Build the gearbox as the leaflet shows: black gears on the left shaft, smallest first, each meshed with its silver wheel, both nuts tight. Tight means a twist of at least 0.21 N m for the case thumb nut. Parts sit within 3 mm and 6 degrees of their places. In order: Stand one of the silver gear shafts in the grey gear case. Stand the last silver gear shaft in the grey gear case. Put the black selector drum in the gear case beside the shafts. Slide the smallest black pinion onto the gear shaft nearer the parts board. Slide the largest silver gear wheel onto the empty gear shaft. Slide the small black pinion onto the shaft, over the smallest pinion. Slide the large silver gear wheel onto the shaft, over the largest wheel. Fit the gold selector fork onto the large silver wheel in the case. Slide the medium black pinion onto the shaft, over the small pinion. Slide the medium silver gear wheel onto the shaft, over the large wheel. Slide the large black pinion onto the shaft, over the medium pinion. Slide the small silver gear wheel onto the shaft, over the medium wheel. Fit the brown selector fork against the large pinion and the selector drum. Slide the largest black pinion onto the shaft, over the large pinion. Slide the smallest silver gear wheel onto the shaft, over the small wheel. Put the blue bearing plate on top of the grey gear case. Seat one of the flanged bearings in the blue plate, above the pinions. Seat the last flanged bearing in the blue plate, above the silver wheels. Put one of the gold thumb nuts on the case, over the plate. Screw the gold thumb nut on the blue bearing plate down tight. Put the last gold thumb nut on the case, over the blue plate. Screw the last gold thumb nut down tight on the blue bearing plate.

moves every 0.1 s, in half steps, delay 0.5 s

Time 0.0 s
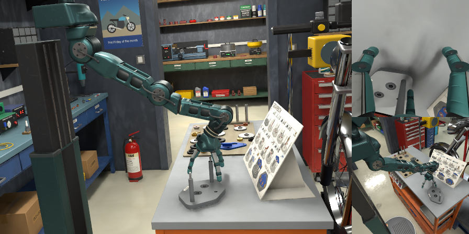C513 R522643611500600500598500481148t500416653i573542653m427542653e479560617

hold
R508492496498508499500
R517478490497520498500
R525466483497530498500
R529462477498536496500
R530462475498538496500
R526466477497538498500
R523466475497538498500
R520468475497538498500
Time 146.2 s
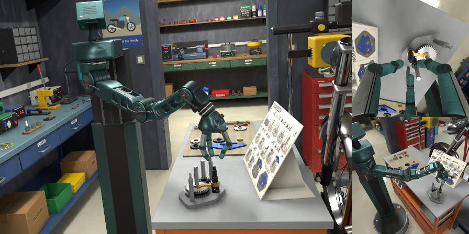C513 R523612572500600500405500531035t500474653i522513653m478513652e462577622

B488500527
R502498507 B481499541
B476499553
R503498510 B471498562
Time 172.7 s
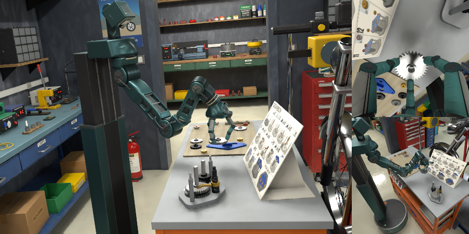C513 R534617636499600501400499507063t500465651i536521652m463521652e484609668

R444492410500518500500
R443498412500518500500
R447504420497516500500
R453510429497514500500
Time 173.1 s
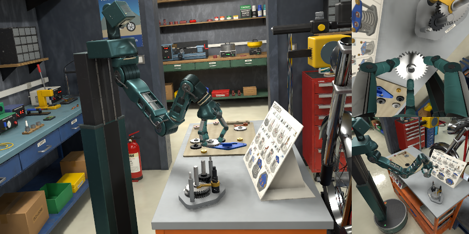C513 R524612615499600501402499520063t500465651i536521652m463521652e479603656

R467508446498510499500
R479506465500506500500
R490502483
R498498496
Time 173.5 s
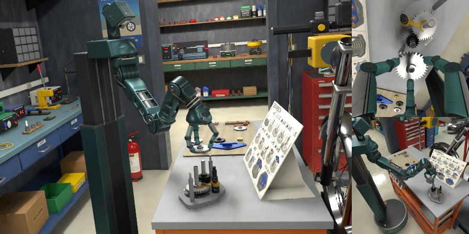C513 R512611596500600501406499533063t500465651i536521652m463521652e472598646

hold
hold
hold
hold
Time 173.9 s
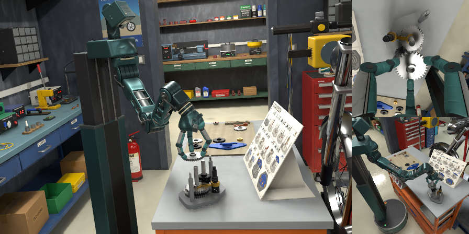C513 R505613585500600501408499539063t500465651i536521652m463521652e467595641

R500498483
R503498462
R505498449
R506500448
R505506459498502499500
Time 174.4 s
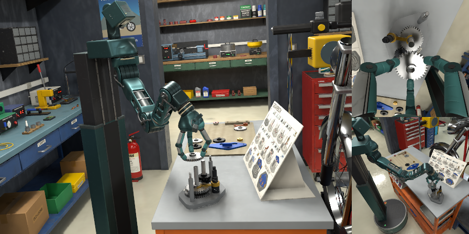C513 R505613585500600501408499539063t500465651i536521652m463521652e467594641

R504510478
R500512493
R500512500
R502516501
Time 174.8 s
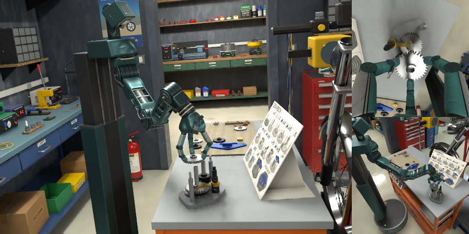C513 R506614578499600501408499539063t500465651i536521652m463521652e467589637

R502516501
R500508500
R500500500
hold
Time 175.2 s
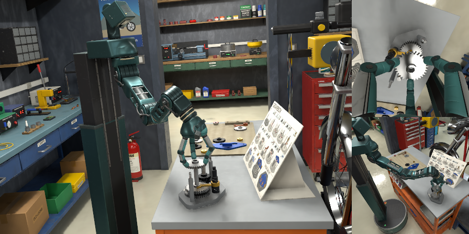C513 R506616572500600501408500540063t500465651i536521652m463521652e467585635

hold
hold
R499516502
R498536503
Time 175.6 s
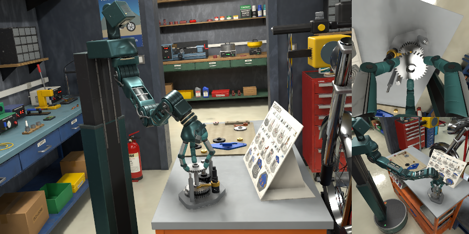C513 R507620572500600500408500540063t500465651i536521652m463521652e466586636

R498548503
R497546500
R497538500
R499526502
R500518500
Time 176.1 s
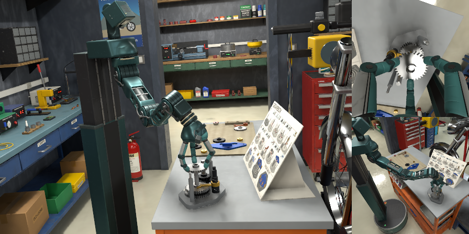C513 R507621572500600500408500540063t500465651i536521652m463521652e466587636

R500514500
R500506500
hold
hold
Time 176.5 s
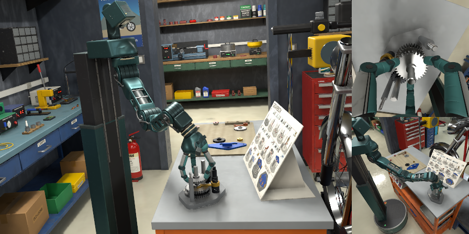C513 R506631572500600501408500540063t500465651i536521652m463521652e465591638

hold
hold
R499498502t500518494i471483488m528484489
R498498503t500507498i483490495m516491495
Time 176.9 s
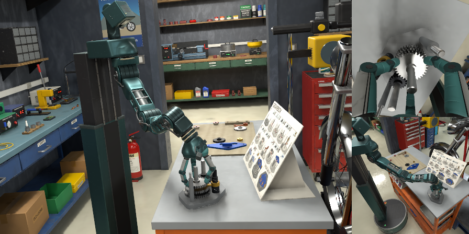C513 R506635572500600500408500540063t500465651i536521652m463521652e465592639

Rt500495501i497498499m503498499
R499492502t500490501i503502500m498501500
R499472502t500490501m497502500
R500452500t500494500
R500438500t500499500
R502432501
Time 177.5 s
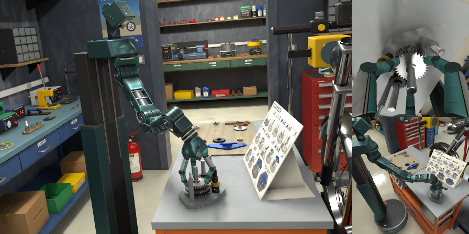C513 R506635573500600500408500540063t500464651i536521652m463521652e465593639

R505440514500498500500
R512456531502496501500
R526470556502492501500
R535480578500490500500
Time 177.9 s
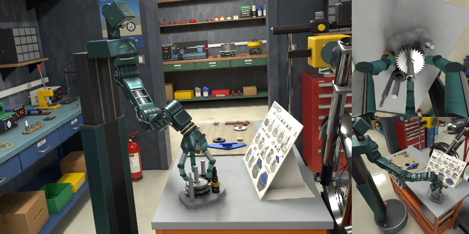C513 R506627573500600500408500540074t500454652i539522652m461522652e465591638

R539492595500488500500
R539500603502488501500
R538508604502488501500
R535514605502488501500t500502500i498499500m502499500
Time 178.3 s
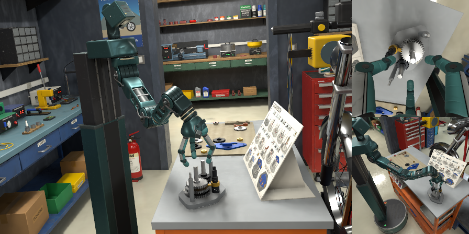C513 R508616577500600500408500538074t500455652i539523652m461523652e467588637

R531520607502488501500t500505499i494496499m506496499
R528526607503488500500t500502500i498499500m502499500
R524530606503488500500t500505499i493496499m507496499
R518534605502488501500t500499501i502501501m498501501
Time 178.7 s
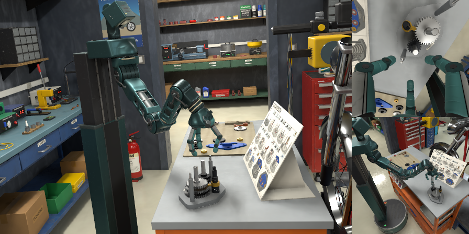C513 R516614597500600499405500530074t500455652i539523652m461523652e472597646

R513536604502488501500
R512536603502486501500
R510536601502484501500t500499500
R509538600502484501500
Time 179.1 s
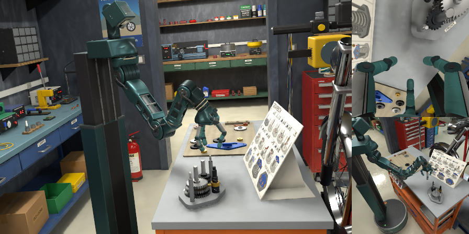C513 R523619620500600500402500521066t500458652i536521652m464521652e476608658

R503538604501482498500
R498536605501482498500
R491532605502482501500
R487526607502482501500
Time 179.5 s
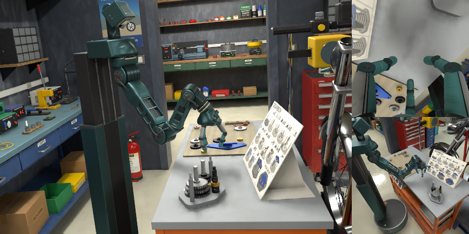C513 R526626643499600500401500511068t500457653i537521653m463521653e476617672

R484520610502482501500
R483514609502482501500
R477508607501480498500
R470504602501478498500
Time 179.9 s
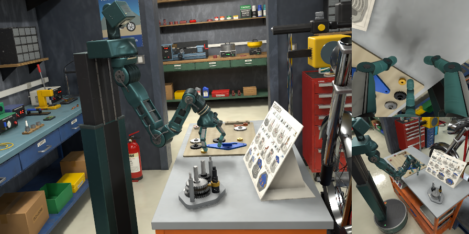C513 R526634665500600499400500498069t500457653i537521653m463521653e471625686

R464502590502476501500
R461504578502474501500
R464506556502478501500
R472508532502484501500
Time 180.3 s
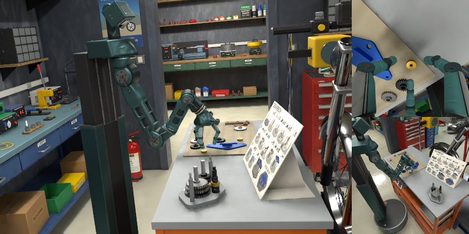C513 R522638689499600499401499484069t500457653i537521653m463521653e465630698

R485504514
R496502505502496501500
hold
R501500498
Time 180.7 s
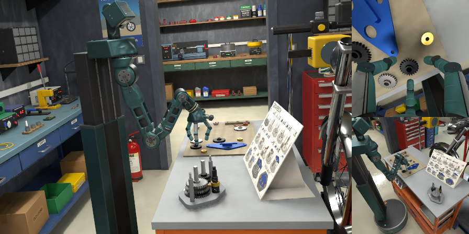C513 R515639707500600499406500467069t500457653i537521653m463521653e459633705

hold
hold
R500518500
R503534500
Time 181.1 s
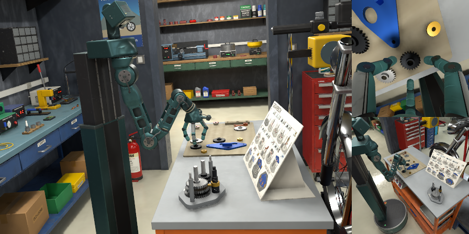C513 R512640711499600500408499461069t500457653i537521653m463521653e455634706

R500538500
R500530500
R500518500
hold
R500502500
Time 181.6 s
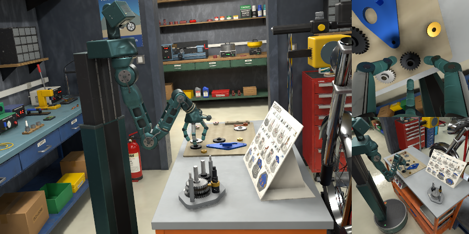C513 R512641710499600500408499461069t500457653i537521653m463521653e454634706

Rt500503500i497498500m503498500
Rt500508500i492495500m508496500
Rt500512500i489494500m511494500
Rt500511500i489494500m511494500
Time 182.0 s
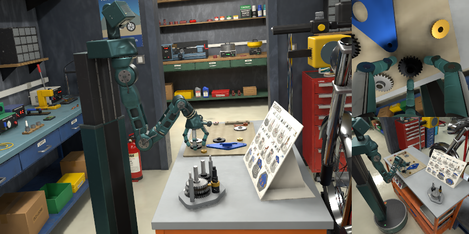C513 R512647710499600500408499461069t500457653i537521653m463521653e449635707

Rt500504499i494496498m506497498
Rt500512495i484491493m518490493
Rt500521490i474485486m528484485
Rt500523490i473484486m529483485
Rt500520492i476486488m530482485
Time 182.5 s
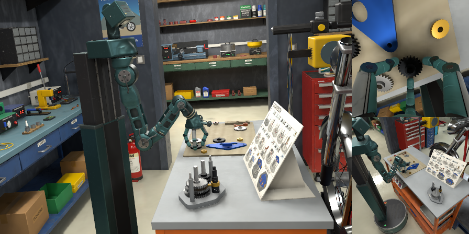C513 R512647710499600500408499461057t500464653i532519653m468519653e449635707

Ri479488489m524486488
hold
hold
hold
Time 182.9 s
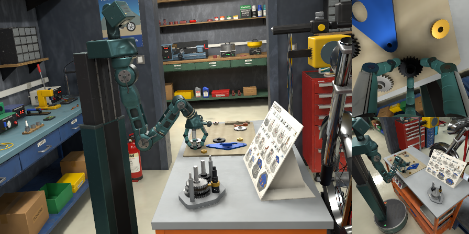C513 R512647710499600500408499461051t500467651i528516651m469518652e449635707

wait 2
R500502500
R500488500
R500468500
R499458502
R499464502
R500478500
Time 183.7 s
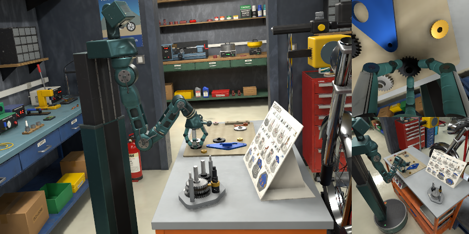C513 R512647710500600500408500461042t500471650i524514650m473516651e449635707

hold
R500498500
hold
R502498497500502500500
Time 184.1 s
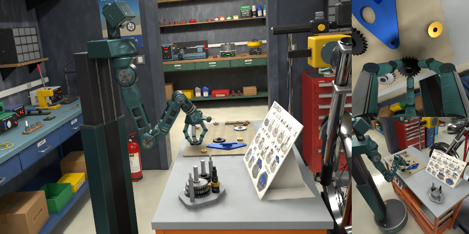C513 R512641710499600500408499461042t500471650i524514650m473516651e453634706

R513498479500510500500
R524498460500518500500
R528496434500526500500
R529494412500532500500
R523494400498534499500
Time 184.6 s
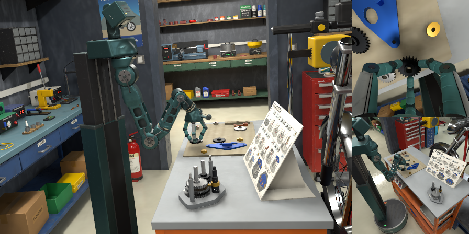C513 R512639710499600500408499461043t500471650i524514650m473516651e456634706

R513494398498534499500
R504492396498532499500
R499490396498528499500
R497490396500524500500
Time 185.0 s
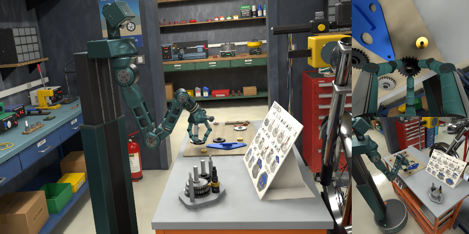C513 R517638700499600500403499476043t500471650i524514650m472516651e459633704

R497488396500522500500
R495482395498520499500
R492476395497520500500
R491470397497518500500
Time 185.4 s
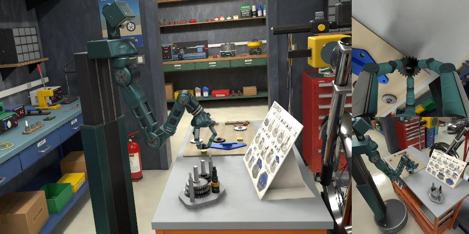C513 R519637677500600500400500500043t500471650i524514650m472516651e463631696

R491464400498516499500
R493458401498516499500
R495454402500516500500
R491452404499516502500
